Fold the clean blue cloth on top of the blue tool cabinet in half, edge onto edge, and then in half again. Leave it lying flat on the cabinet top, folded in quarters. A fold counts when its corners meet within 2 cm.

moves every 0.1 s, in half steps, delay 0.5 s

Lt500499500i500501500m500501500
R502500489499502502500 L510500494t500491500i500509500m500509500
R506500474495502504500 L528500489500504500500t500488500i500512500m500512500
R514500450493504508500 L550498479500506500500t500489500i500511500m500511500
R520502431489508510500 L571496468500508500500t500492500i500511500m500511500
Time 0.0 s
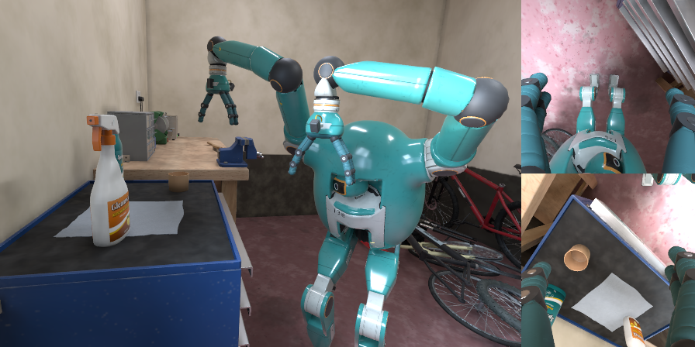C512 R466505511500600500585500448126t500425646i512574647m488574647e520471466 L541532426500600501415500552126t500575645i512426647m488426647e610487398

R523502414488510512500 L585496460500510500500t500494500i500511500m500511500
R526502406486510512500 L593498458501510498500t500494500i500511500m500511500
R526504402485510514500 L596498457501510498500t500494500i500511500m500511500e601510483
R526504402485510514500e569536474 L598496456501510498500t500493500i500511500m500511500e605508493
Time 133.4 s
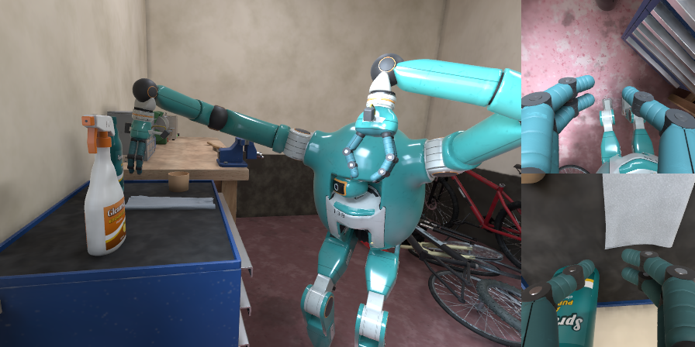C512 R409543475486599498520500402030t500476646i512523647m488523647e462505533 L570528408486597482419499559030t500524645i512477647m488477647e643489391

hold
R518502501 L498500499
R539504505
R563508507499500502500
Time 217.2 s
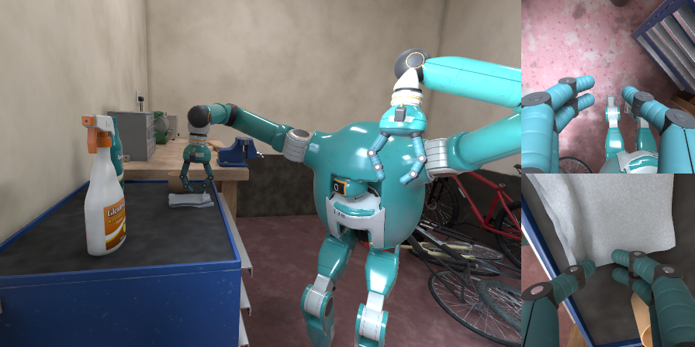C512 R452562488494600499401494491017t500477646i512512647m488512646e471501561 L575527404489598483417500556030t500524645i512477647m488477647e651490392

hold
hold
R506500501
R511502502
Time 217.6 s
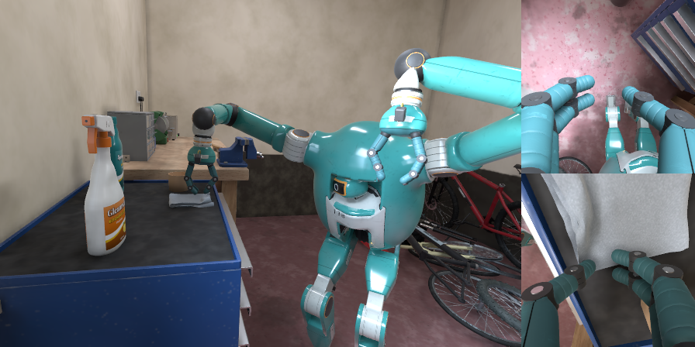C512 R456563489494600499401494491017t500477646i512512647m488512646e472501562 L575527404489598483417500556030t500524645i512477647m488477647e651490392

R509504501
R506506501
R503510502
R502510501
R500510500
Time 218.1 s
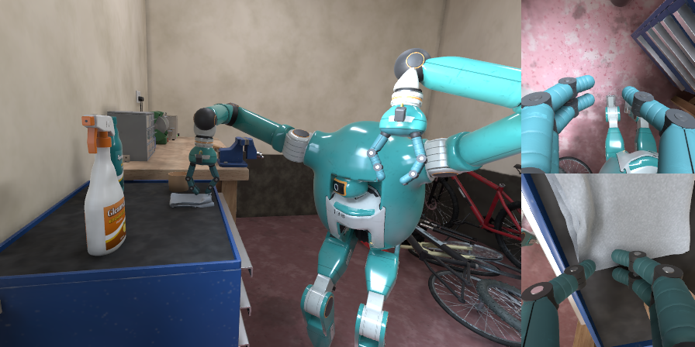C512 R457563489494600499401494491017t500477646i512512647m488512646e472501563 L575527404489598483417500556030t500524645i512477647m488477647e651490392

hold
hold
Rt500505501i500496500m500496501
hold
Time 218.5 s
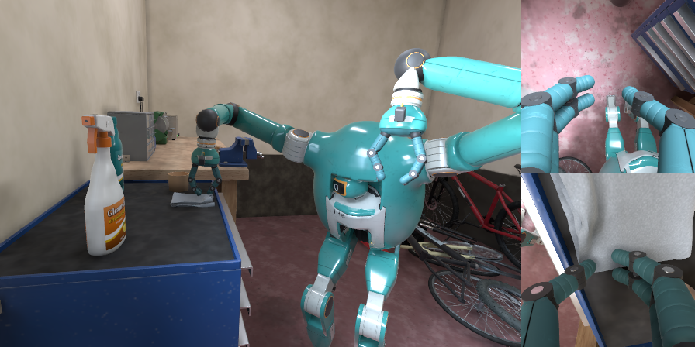C512 R458564489494600499401494491016t500478645i512512647m488512646e473501563 L576527404489598483417500556030t500524645i512477647m488477647e651490392

hold
hold
Rm500499499
hold
hold
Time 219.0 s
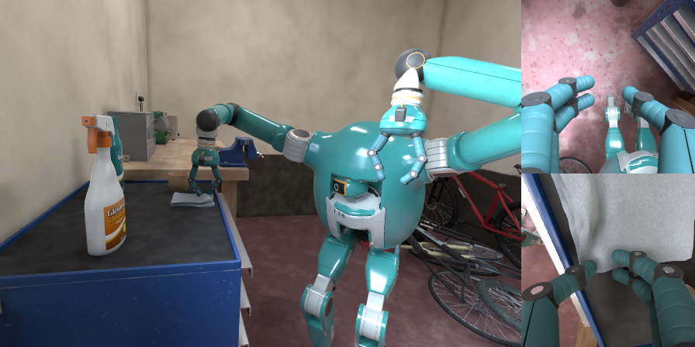C512 R458564489494600499401494491012t500481645i512511647m488511647e473501563 L576527404489598483417500556030t500524645i512477647m488477647e651490392

hold
hold
Rt500505500
hold
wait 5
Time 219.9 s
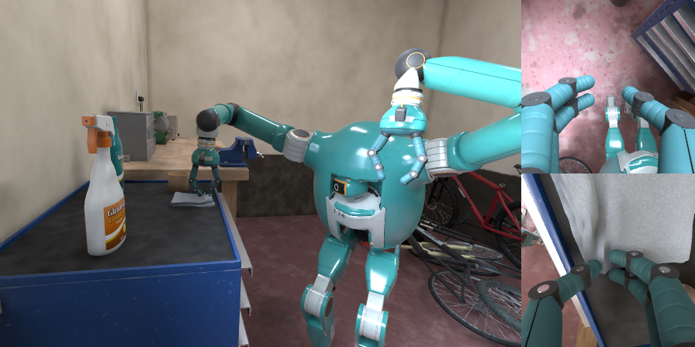C512 R458564489494600499401494491004t500487645i512509647m488508646e473501563 L576527404489598483417500556030t500524645i512477647m488477647e651490392

hold
hold
Rt500489501
hold
R499508502
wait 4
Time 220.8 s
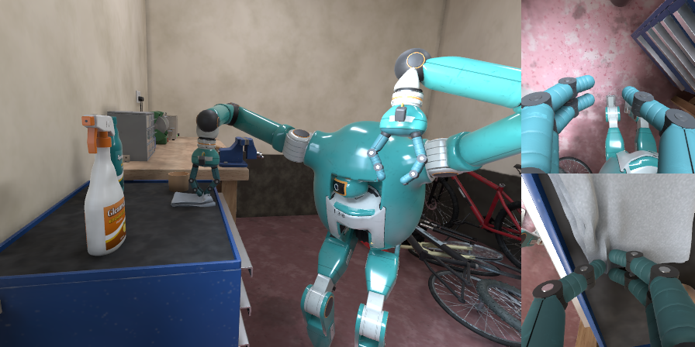C512 R458564489494600499401494492006t500485644i512508647m488508646e473501563 L576527404489598483417500556030t500524645i512477647m488477647e651490392

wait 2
R502494501
R502480501
R500468500
R500462500e497506501
R503462502
R507462500
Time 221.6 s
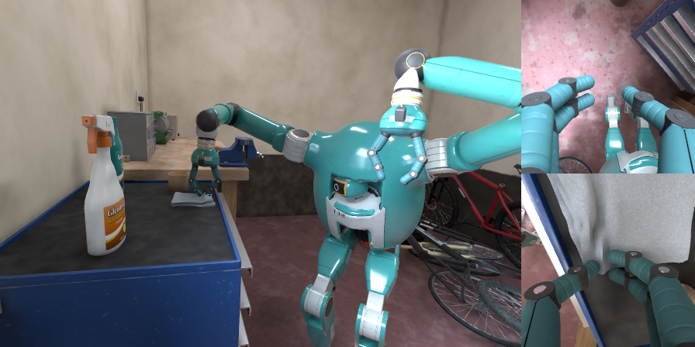C512 R458564489494600499401494492008t500482644i512508647m488508646e473501563 L576527404489598483417500556030t500524645i512477647m488477647e651490392

R519456504
R529448506
R537444508
R542442508
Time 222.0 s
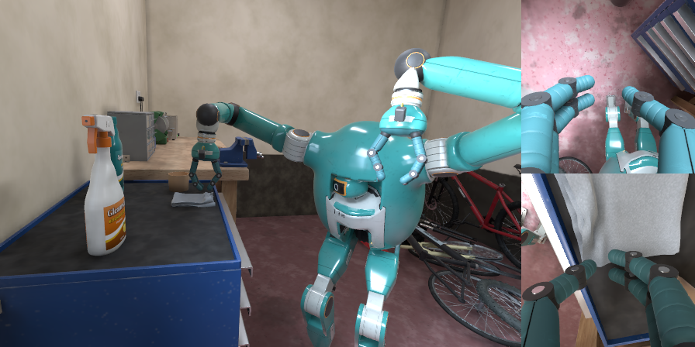C512 R458557489494600499401494491012t500478646i512508647m488508646e473501564 L575527404489598483417500556030t500524645i512477647m488477647e651490392

R543442507
R541446506
R531458507
R520472505
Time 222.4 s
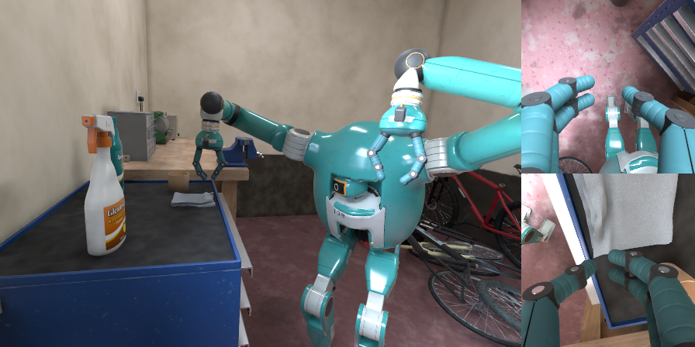C512 R463547490494600499401494492012t500478646i512508647m488508646e473501564 L575527404489598483417500556030t500524645i512477647m488477647e651490392

R511486502
hold
hold
hold
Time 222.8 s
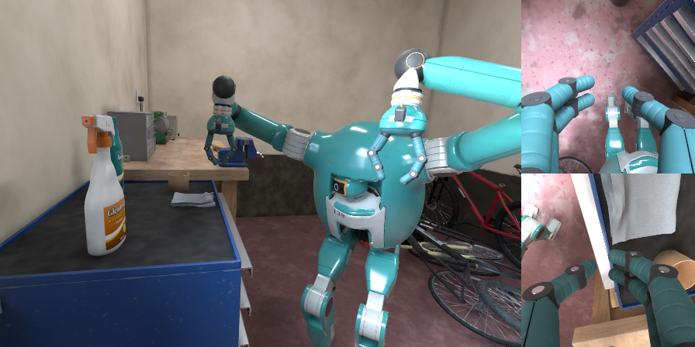C512 R472534492494600499401494492012t500478646i512508647m488508646e473500563 L575527404489598483417500556030t500524645i512477647m488477647e651490392

R509492493t500498500i500514500m500515500
R516482489t500490500i500518500m500519500
R521476485t500488500i500519500m500520500
R523476486i500515500m500515500
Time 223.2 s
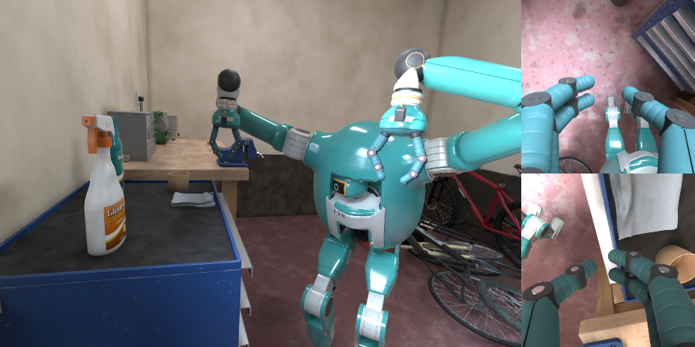C512 R474532492494600499401494492012t500478646i512508647m488508646e472500563 L575527404489598483417500556030t500524645i512477647m488477647e651490392

R523474486
R523476486
R520478486
R516482489
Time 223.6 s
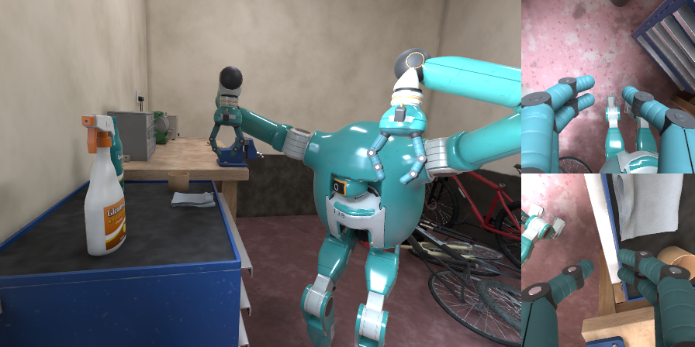C512 R477529490494600499401494492036t500470646i512524647m488524646e470500559 L575527404489598483417500556030t500524645i512477647m488477647e651490392

R509488493e499494486
Re502494497
hold
R500502500
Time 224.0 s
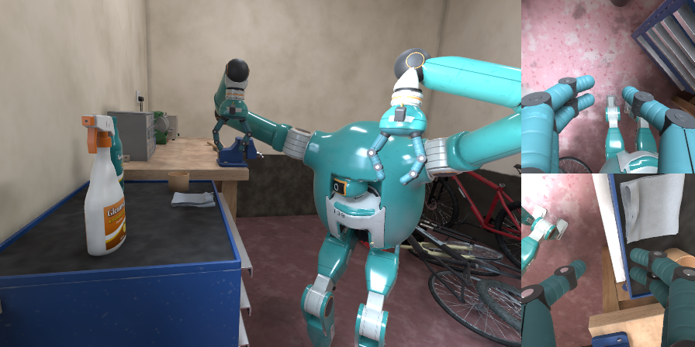C512 R482523487494600499401494492049t500466646i512533647m488533646e468500552 L575527404489598483417500556030t500524645i512477647m488477647e651490392

hold
hold
hold
hold
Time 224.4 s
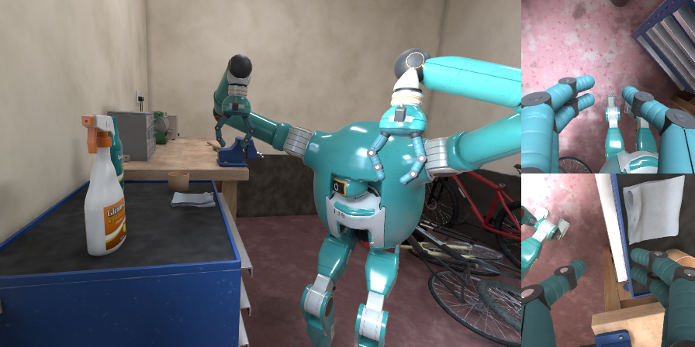C512 R482522486494600499401494492049t500466646i512533647m488533646e467499550 L575527404489598483417500556030t500524645i512477647m488477647e651490392

hold
hold
hold
hold
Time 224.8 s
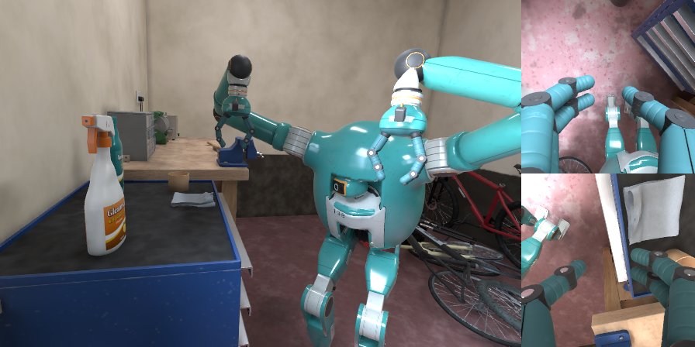C512 R482522486494600499401494492049t500466646i512533647m488533646e467499550 L575527404489598483417500556030t500524645i512477647m488477647e651490392

hold
hold
hold
hold
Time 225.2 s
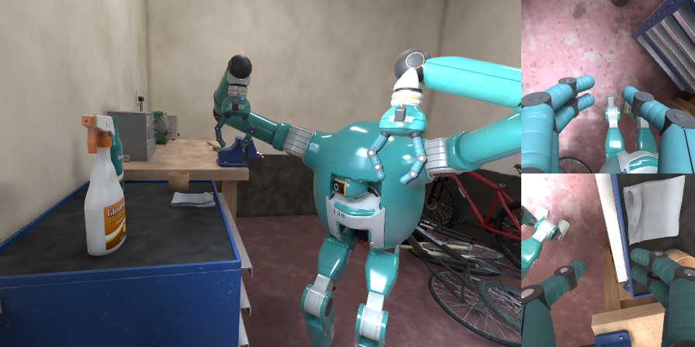C512 R482522486494600499401494492049t500466646i512533647m488533646e467499550 L575527404489598483417500556030t500524645i512477647m488477647e651490392

done
